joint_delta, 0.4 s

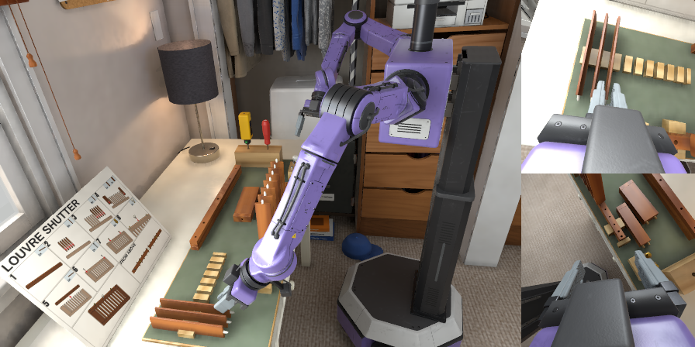R joints 114 28 61 124 -82 -29 20, 371 78 201, 7 64 -77, 99 -12 -1, 94. L joints 143 65 -43 75 76 -35 -108, 378 744 64, 63 15 -76, 23 -97 0, 15. Torso joints 765. Base. Camera 5 1208 746, 40 -77 -50, -91 -41 -9

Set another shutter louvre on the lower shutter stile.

L440559585458464526483500 B500500500
